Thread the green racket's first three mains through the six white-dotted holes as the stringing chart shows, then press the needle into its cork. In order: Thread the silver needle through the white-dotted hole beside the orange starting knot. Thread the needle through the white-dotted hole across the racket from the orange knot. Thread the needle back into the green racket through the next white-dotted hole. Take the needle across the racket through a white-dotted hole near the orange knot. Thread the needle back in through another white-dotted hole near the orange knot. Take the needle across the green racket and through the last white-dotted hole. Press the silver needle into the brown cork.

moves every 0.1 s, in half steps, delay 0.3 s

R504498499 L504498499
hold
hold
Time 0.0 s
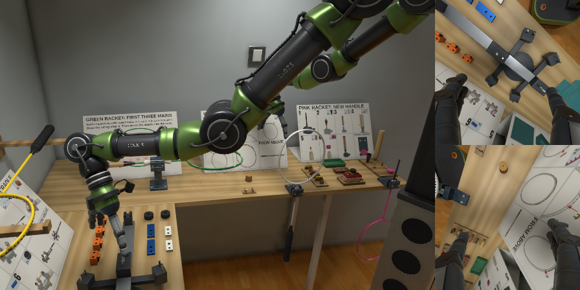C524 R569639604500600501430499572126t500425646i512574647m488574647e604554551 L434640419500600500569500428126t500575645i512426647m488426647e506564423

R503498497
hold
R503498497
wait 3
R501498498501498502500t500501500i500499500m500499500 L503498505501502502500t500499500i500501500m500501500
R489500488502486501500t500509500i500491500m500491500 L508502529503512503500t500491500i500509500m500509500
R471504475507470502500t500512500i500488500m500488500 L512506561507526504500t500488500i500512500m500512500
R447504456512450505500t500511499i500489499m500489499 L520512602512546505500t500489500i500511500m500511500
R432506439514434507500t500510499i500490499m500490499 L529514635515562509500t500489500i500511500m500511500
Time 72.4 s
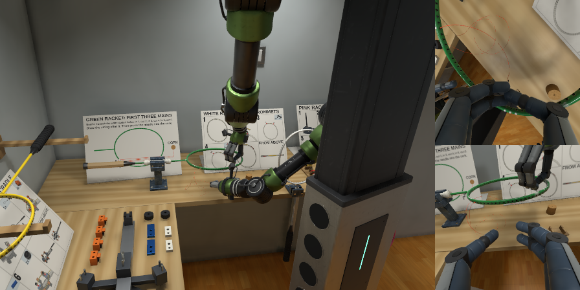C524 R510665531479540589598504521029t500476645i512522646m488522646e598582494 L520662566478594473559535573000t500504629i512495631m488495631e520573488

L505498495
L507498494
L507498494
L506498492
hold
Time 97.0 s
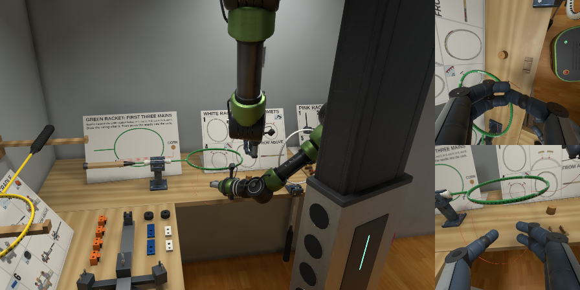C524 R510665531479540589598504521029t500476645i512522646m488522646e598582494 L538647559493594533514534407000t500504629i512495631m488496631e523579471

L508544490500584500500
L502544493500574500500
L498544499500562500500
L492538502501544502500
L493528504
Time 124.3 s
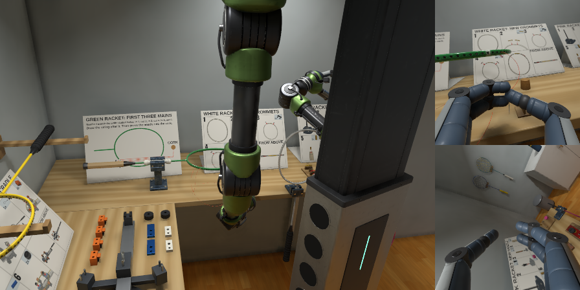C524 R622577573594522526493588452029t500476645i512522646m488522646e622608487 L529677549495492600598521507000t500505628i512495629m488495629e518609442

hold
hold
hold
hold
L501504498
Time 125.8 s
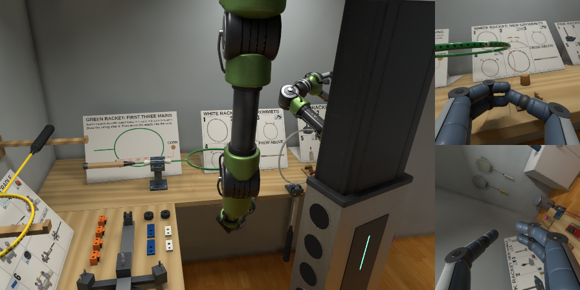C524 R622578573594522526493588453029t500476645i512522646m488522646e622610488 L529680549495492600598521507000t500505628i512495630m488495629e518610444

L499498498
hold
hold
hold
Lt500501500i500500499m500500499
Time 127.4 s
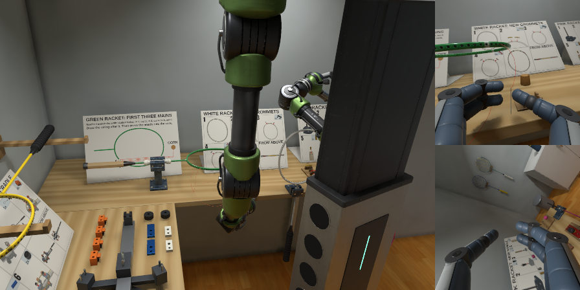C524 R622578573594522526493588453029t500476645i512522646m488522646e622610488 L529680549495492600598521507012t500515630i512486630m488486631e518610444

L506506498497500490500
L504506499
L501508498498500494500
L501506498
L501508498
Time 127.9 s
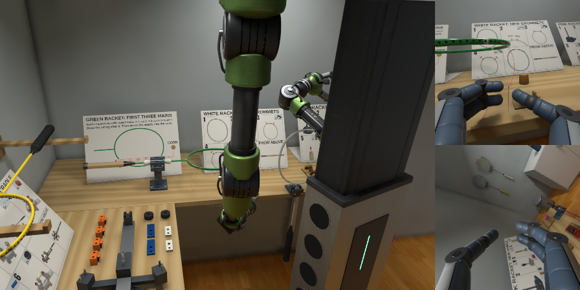C524 R622578573594522526493588453029t500476645i512522646m488522646e622610488 L530681549494493600598518507012t500515630i512486630m488486631e518610445

L501506498498500499500
L501506498
L501504498
L501502498499500498500
hold
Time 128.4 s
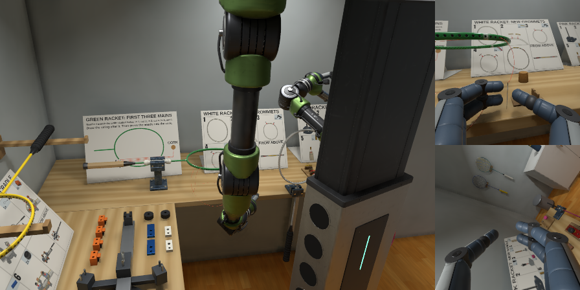C524 R622578573594522526493588453029t500476645i512522646m488522646e622610488 L530683549494495600599515506012t500515630i512486630m488486631e518610447

hold
hold
L502500501502500499500
L501500502506500500500
L501500504508500500500
L501500502508500500500
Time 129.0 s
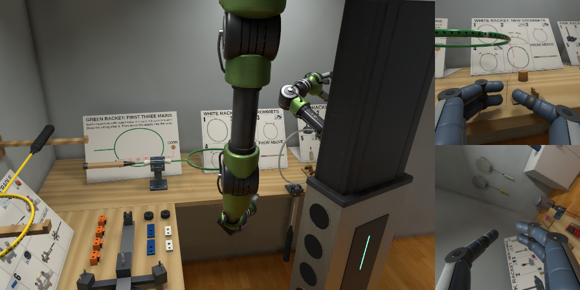C524 R622578573594522526493588453029t500476645i512522646m488522646e622610488 L531683549494495600599514506012t500515630i512486630m488486631e518610448

hold
L500498500
hold
hold
hold
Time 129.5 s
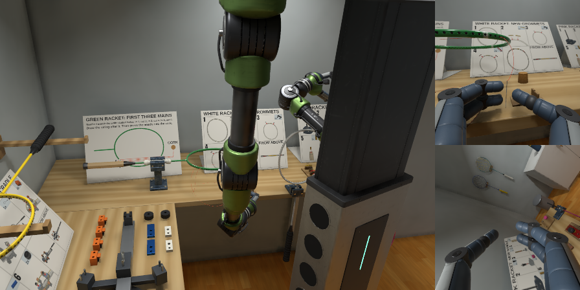C524 R622578573594522526493588452029t500476645i512522646m488522646e622610488 L531683550494491599599514507012t500515630i512486630m488486631e518610454

hold
Lt500495500i500504500m500504500
Li500505500m500505500
Lt500495500i500505500m500505500
Lt500495500i500505500m500505500
Lt500495500i500505500m500505500
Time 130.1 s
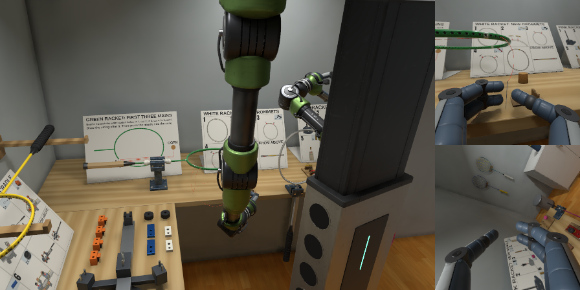C524 R622578573594522526493588453029t500476645i512522646m488522646e622610488 L531683550494491599599513507008t500513630i512487630m488488631e518610454

Lt500496500i500505500m500504500
Lt500498498i500501499m500502499
Lt500496497i500503498m500503498
Li500502499
Lm500503499
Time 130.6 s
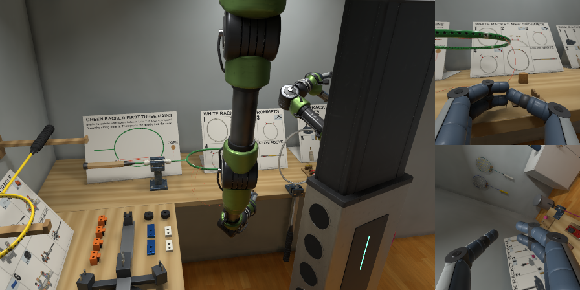C524 R622578573594522526493588453029t500476645i512522646m488522646e622610488 L531683550494491599599513507000t500506630i512495631m488495631e518610454

hold
L501498498
R501490498e500492500 L501490498e500492500
R501476498e500478500 L501476498e501478502
R501456498e500460500 L499458498e499460498
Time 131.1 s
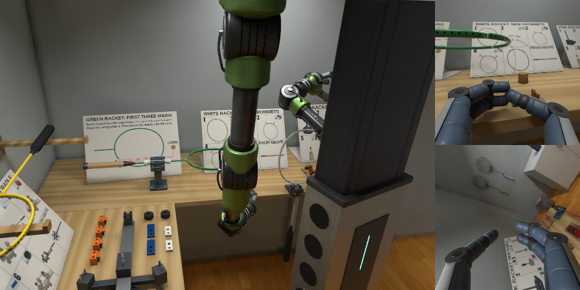C524 R622578573594522526493588453029t500476645i512522646m488522646e622610488 L531683550494491599599514507000t500505628i512495630m488496630e518610454

R501440496e499448502 L499440498e500450484
R501430496e497444503 L499428498e501446471
R499432496e499442502 L501430498e501444479
R499434498e499442502 L501434498e501442487
R499440498e500442500 L501440498e501442502
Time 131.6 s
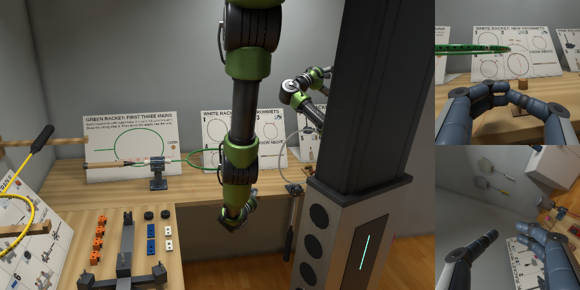C524 R622572573594522526493588453029t500476645i512522646m488522646e622605488 L531677550494491599599513507000t500505628i512495630m488496630e518605453

R502440499e500442500 L499442498e500442500
R501442498e500442500 L499442498e501442502
R501444498e502442499 L499444498e500442506
R501452496e503442497 L501452498e500440525
R501468496e503454495 L501466498e500452531
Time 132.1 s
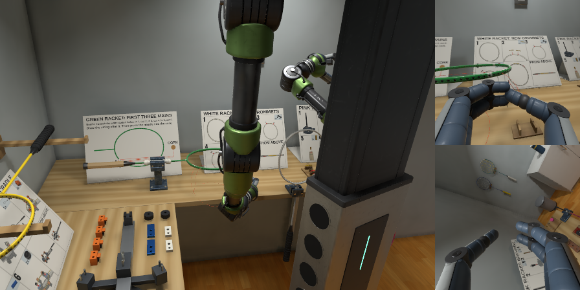C524 R622559573594522526493588452029t500476645i512522646m488522646e622594488 L531664550494491599599513507000t500505628i512495630m488496630e518594450

hold
hold
hold
hold
hold
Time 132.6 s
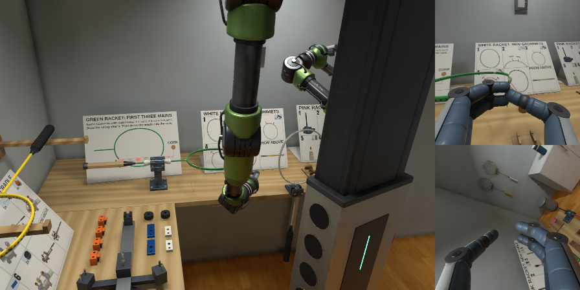C524 R622552573594522526493588453029t500476645i512522646m488522646e622584488 L531657550494491599599514507000t500505628i512495630m488496630e518584454

L509512479493506506500
L518528458487512512500
L525546427477518523500
R497498497500498500500 L529558406471520532500
R473504491498488494500 L524556395467520542500
R444510482496474486500 L517546398469518547500
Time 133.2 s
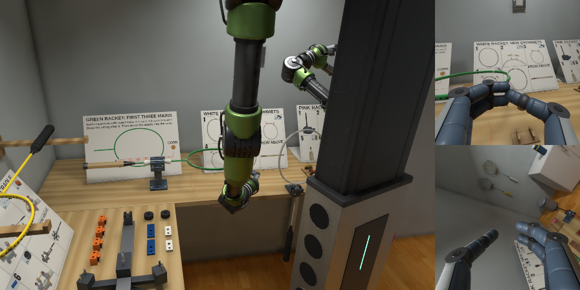C524 R622552573594522526493588453029t500476645i512522646m488522646e622583487 L532659548497493600599516504000t500505628i512495630m488496630e518584452

R406520463494456477500 L509518432479522553500
R380526442494440469500 L503492472490526556500
R367530427496430462500 L498464525499530558500
R368532421500426459500 L494450566505534559500
R378540420503426456500 L485442595509534558500
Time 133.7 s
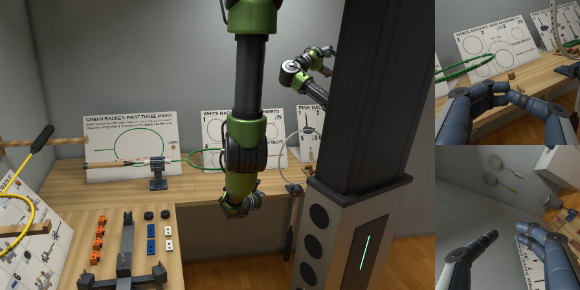C524 R615553571592517536503587451029t500476645i512522646m488522646e626583486 L537669530509514599591540486000t500505628i512495630m488496630e519583430

R387552422504426453500 L473440610509534558500
R394568426506428451500 L457438614507530560500
R398582427507430449500 L445432614504526563500
R400600433507432447500 L439424607504522563500
R403618438506436445500 L441412598502522564500
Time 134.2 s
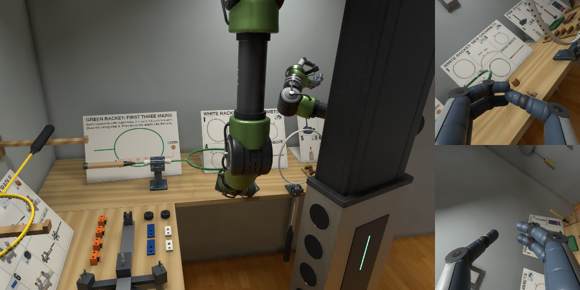C524 R590560557566495575548579463029t500476645i512522646m488522646e645579488 L536660541524518595564571470000t500505628i512495630m488496630e520583428

R414634446502442444500 L452396585502524562500i500502499
R421648452500448446500 L468382568499528560500t500497499
R425656459495454450500 L491374544496528555500
R425660468492462453500 L507372521494528547500
R422658469488468455500 L518376499492528541500
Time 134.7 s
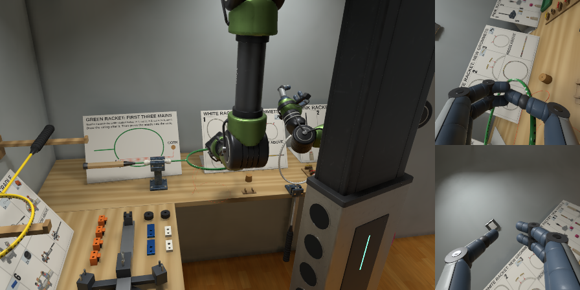C524 R571576546526477594580559492029t500476645i512522646m488522646e653576500 L527647560531526591529589465000t500505628i512495630m488496630e519584438

R420656469485474456500 L520378482491526537500
R416652470481480459500 L517378469489522536500
R410648474480484462500 L510376460491516535500t500499499i500501499m500502499
R399642477478490464500 L506378451490510534500t500498499
R387636480475492467500 L503386448492506531500i500502499
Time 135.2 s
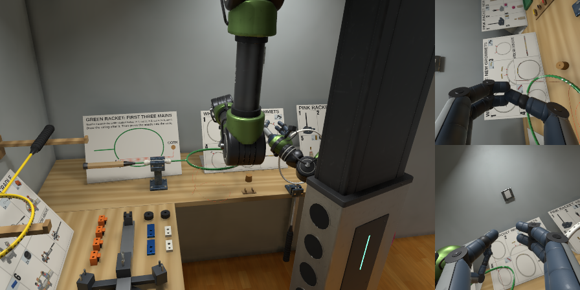C524 R554610539489478597595528517029t500476645i512522646m488522646e646579503 L527622566537542583487591460000t500504629i512495630m488496631e518584441

R375622479471496468500 L499402449492504525500
R366610479469498469500 L497422455492500519500
R362600476467500467500 L496450470495500512500
R361592474465502468500 L500474484
R376576474466502472500
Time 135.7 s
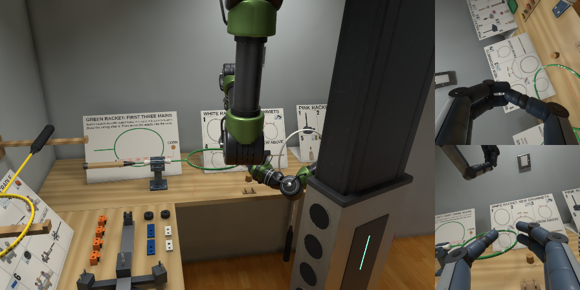C524 R534638534479495598597508522029t500476645i512522646m488522646e624584498 L528600558532555577464582456000t500504629i512495630m488496631e518584442

R396560480471502476500
R432538485479502485500
hold
hold
hold
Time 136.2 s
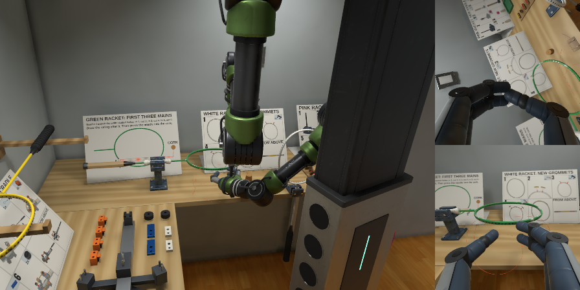C524 R510655530481517597598493521029t500476645i512522646m488522646e595582492 L528594554529559576460579454000t500504629i512495630m488496631e518584442

hold
hold
hold
hold
hold
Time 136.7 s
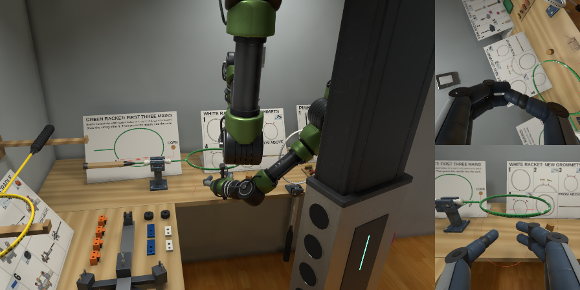C524 R504658529483524595597490520029t500476645i512522646m488522646e588580491 L528594554529559576460579454000t500504629i512495630m488496631e518584442

R502498499
hold
hold
hold
hold
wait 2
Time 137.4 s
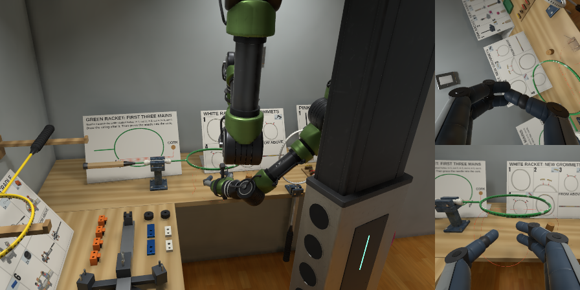C524 R504658529483525595597490520029t500476645i512522646m488522646e589580491 L528594554529559576460579454000t500504629i512495630m488496631e518584442

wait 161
L508518516495494495500i500501499
L515540535487486489500t500502500i500498500m500498499
L524572562477474483500t500508501i500493501m500493500
R502496499 L531596579467462478500t500510501i500491501m500491500
R503478505498508509500 L537614586459454478500i500493500
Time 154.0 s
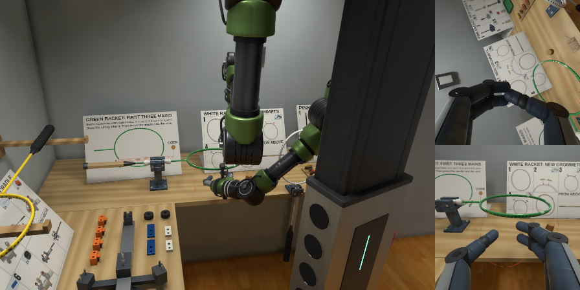C524 R503658529483525595597490520029t500476645i512522646m488522646e589580491 L528594554529559575461579453000t500504629i512495630m488496631e518584443

R506456509496520517500 L541624585453448477500i500496500
R513428511495536530500 L543622571447446481500t500502500m500498500
R521408509491550537500 L544616557447446485500
R530400503488558542500 L545604538444446490500
R536402497484564541500 L543592524443444494500
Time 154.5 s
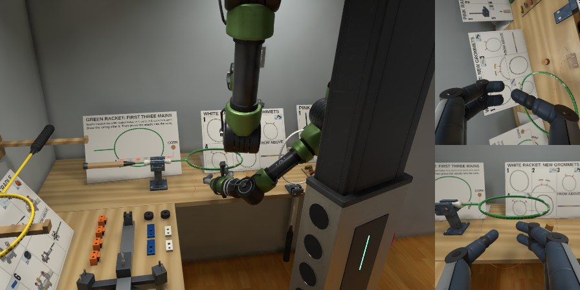C524 R504656530485525596598493517029t500476645i512522646m488522646e590581491 L533612569521571568486571431010t500514630i512487631m488487630e519583460

R546408486481566540500 L541576508442444501500
R554416478476566535500 L538562494441446505500
R563422465471566532500 L536546480442448509500
R568428458468564527500 L535530466441450513500
R562440453469556523500 L534514454440450518500
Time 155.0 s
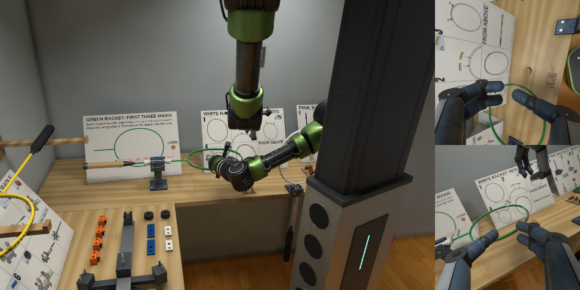C524 R510638531513533593596519480029t500476645i512522646m488522646e593581491 L540634578505590542521540411012t500515630i512486631m488486630e523575483

R551454456473546515500 L532502446442454521500
R533470467482530509500 L528492447448460522500
R518484481 L523486453457468519500
R508492492496508501500 L514486467472480513500
R503498495
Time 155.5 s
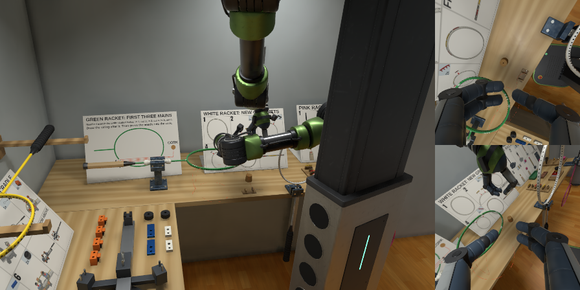C524 R522626524538555574576527441029t500476645i512522646m488522646e596582492 L546641571489599503550508414012t500515630i512486631m488486630e529563501

L501494489494496502500
hold
hold
hold
L501500498
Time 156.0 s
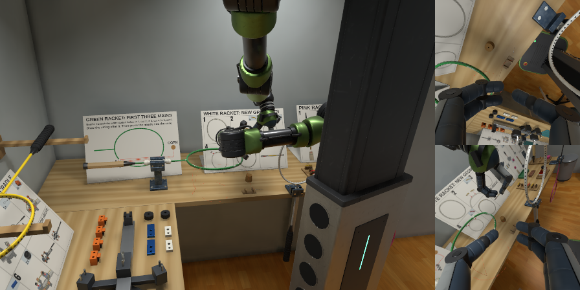C524 R524624522543559568571525434029t500476645i512522646m488522646e596582491 L549640565481596482561497421012t500515630i512486631m488486630e532556508

R499506498e500506500 L502506499e501502504
R499516498e500518500 L502516499e501514504
R499532498e500534500 L501530498e501530502
R499546498e500546500 L499546498e501542504
R500560500e500554500 L499560498e502546506
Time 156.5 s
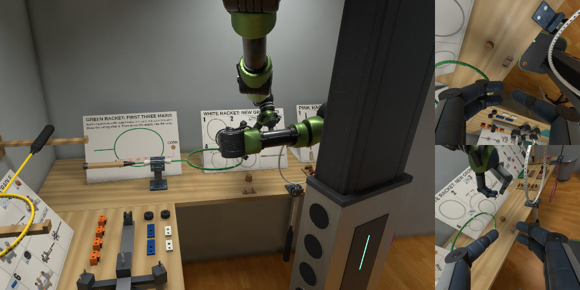C524 R524624521543559568571525434029t500476645i512522646m488522646e596582491 L549640565481597482561497421012t500515630i512486631m488486630e532556508

R501566498e498558501 L499568498e501548510
R501568498e498558501 L499568498e502550508
R501564498e500558500 L501564498e502552506
R499558498e500558500 L501556498e501556502
R499556498e500558500 L501554498e501556502
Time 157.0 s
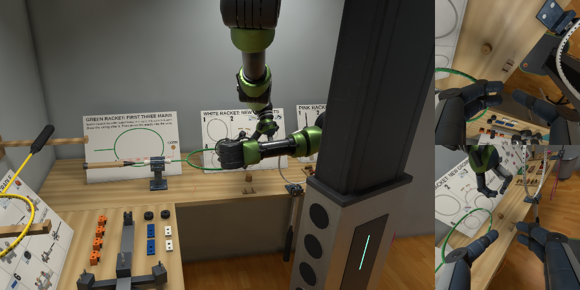C524 R524635522543559568571525434029t500476645i512522646m488522646e596590491 L549650565481596481561497421012t500515630i512486631m488486630e532564509

R499556498e500558500 L501554498e501556502
R501556498e500558500 L499556498e501556502
R501558498e500558500 L499556498e501556502
R501556498e500558500 L499556498e501556502
R499554498e500558500 L501554498e500558500
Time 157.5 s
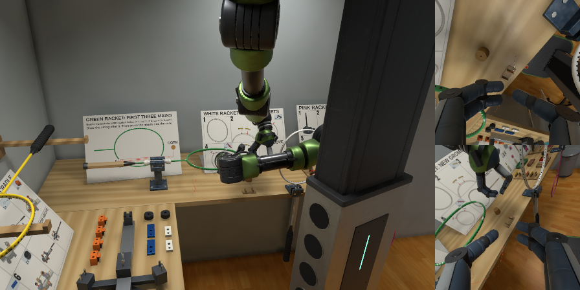C524 R524646521543559568571525434029t500476645i512522646m488522646e595602491 L549662565481596481561497421012t500515630i512486631m488486630e532575510

R499556498e500558500 L501556498e501556502
R499556498e500558500 L501556498e501556502
R501556498e500558500 L499556498e501556502
R502552499e502558501 L499550498e499560498
R502542499e504558501 L499540498e498564492
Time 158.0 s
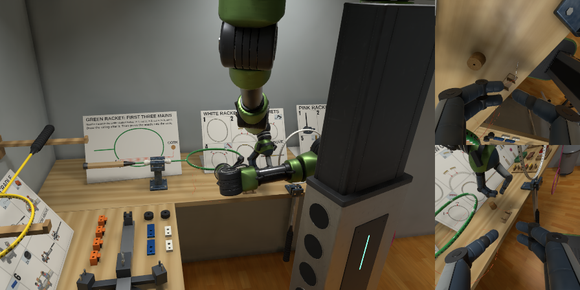C524 R524657521543559568571525434029t500476645i512522646m488522646e595613491 L549673565481597482561497421012t500515630i512486631m488486630e532586510

R499528498e502542501 L501528498e498548494
R499514498
hold
hold
hold
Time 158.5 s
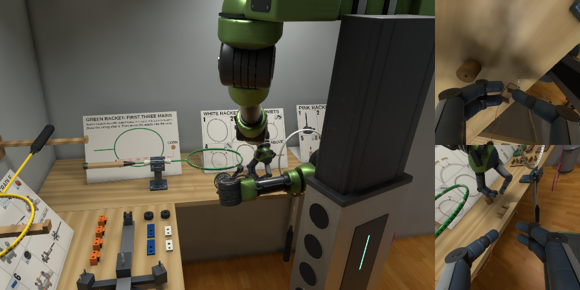C524 R524666522543559568571525434029t500476645i512522646m488522646e596624491 L549682565481597482561497421012t500515630i512486631m488486630e532598509

hold
L502506491501502502500
L505512486501504504500
L508516481
L508514483503504503500
L508514483503506503500
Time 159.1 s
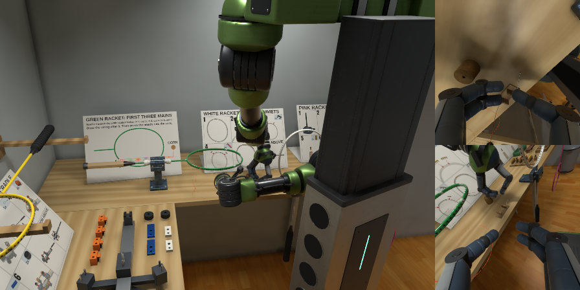C524 R524666522543559568571525434029t500476645i512522646m488522646e596625491 L549683564481596482561497421012t500515630i512486631m488486630e532599508

L508514481503506503500
L506516482501504504500
L504514484
L503514487499502502500
L503514487
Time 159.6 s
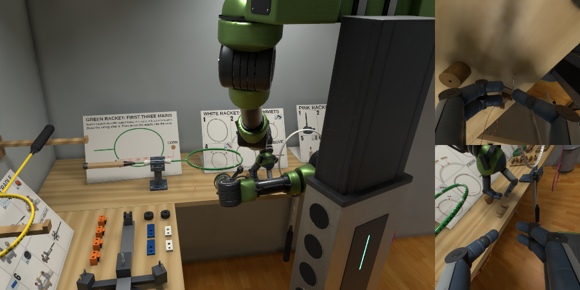C524 R524667521543559568571525434029t500476645i512522646m488522646e596625491 L551686561478596484558500419012t500515630i512486631m488486630e533602505

L501514489
L500512492501500502500
L498510492
L498508492
L498506494
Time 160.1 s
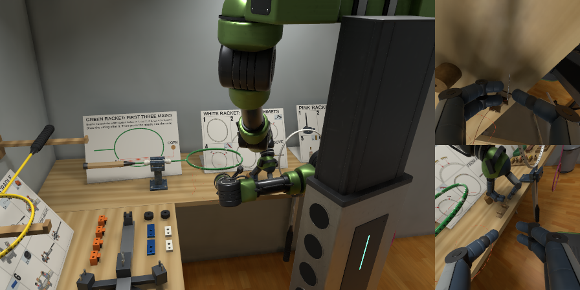C524 R524667522543559568571525434029t500476645i512522646m488522646e596625491 L551689559477596483557500418012t500515630i512486631m488486630e534602504

hold
hold
hold
hold
hold
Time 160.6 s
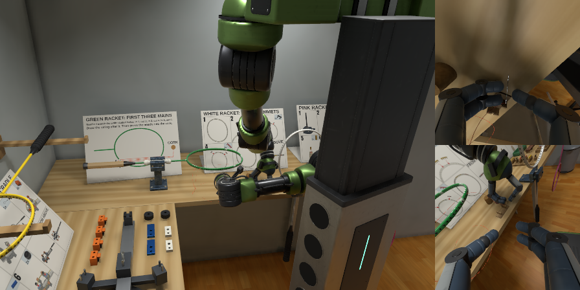C524 R524667522543559568571525434029t500476645i512522646m488522646e596625491 L551690558476596483557500418012t500515630i512486631m488486630e534602504

L499500496503500497500
L499500496505500495500
L498500494504498493500
L499500496504498493500
L499502496504498493500
hold
L499500498503500497500
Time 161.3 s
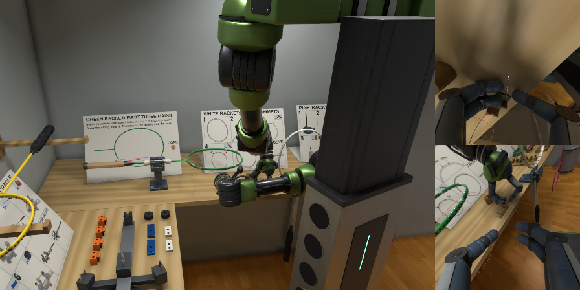C524 R524667521543559568571525434029t500476645i512522646m488522646e596625491 L550690558478597485558500418012t500515630i512486631m488486630e533605502

hold
hold
hold
hold
Lt500495500i500505500m500505500
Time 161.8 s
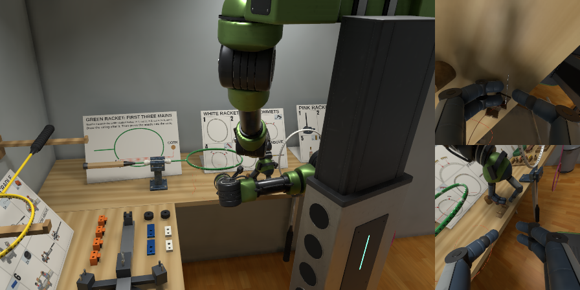C524 R524667522543559568571525434029t500476645i512522646m488522646e596625491 L550691558481597487558500419012t500515630i512486631m488486630e532607500

hold
Lt500495500i500505500m500505500
Lt500495500i500505500m500505500
Lt500495500i500505500m500505500
Lt500499499i500501499m500501499
Lt500497498i500503499m500502499
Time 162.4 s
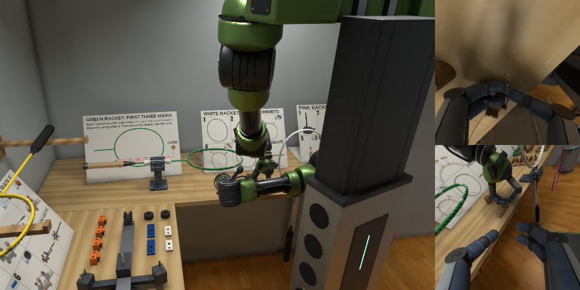C524 R524667521543559568571525434029t500476645i512522646m488522646e596625491 L550691558481597487558501419002t500510630i512491631m488491631e532607499

Lt500496497i500503498m500503498
Lm500503499
Lt500498499i500502499
hold
hold
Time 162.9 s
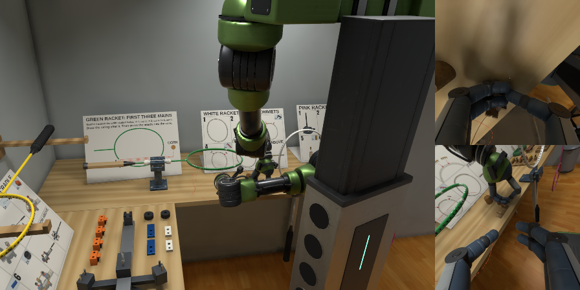C524 R524667521543559568571525434029t500476645i512522646m488522646e596625491 L550691558481597487558501419000t500506628i512495630m488495630e532607499

hold
Lt500498499
hold
Lt500497498i500503499m500502499
Lt500496498m500503499
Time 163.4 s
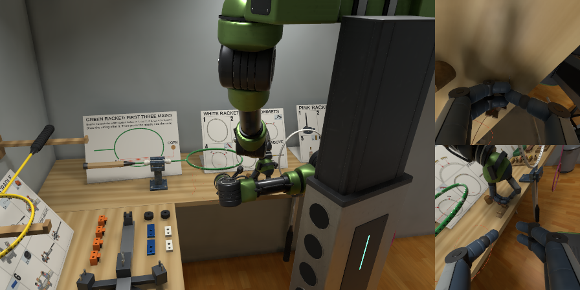C524 R524667521543559568571525434029t500476645i512522646m488522646e596625491 L550691558481597487558501419000t500505628i512496630m488496630e532607499

Lt500497499m500502499
Lt500498500i500501500
Li500502499
Lm500502499
Li500502499
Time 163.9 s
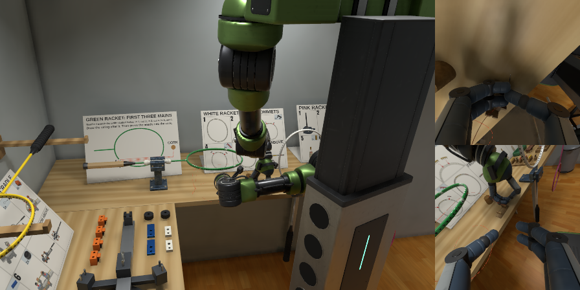C524 R524667521543559568571525434029t500476645i512522646m488522646e596625491 L550691558481597487558501419000t500504628i512496630m488496630e532607499

hold
Lt500498499
L501498498i500503499m500503499
L502494499t500497498i500503498
L502490499
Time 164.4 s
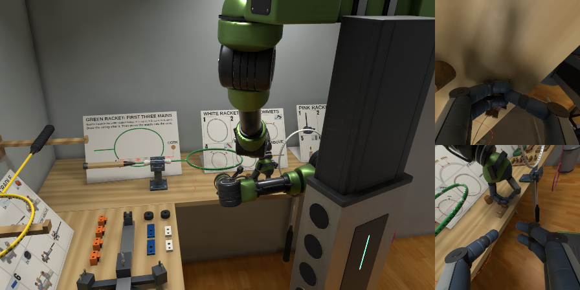C524 R524667521543559568571525434029t500476645i512522646m488522646e596625491 L550691558481597487558501419000t500504628i512496630m488495630e532607499

L501486502t500498499i500502499
L499484504
L500484506
L498482509498498501500
L497482511t500499499m500501499
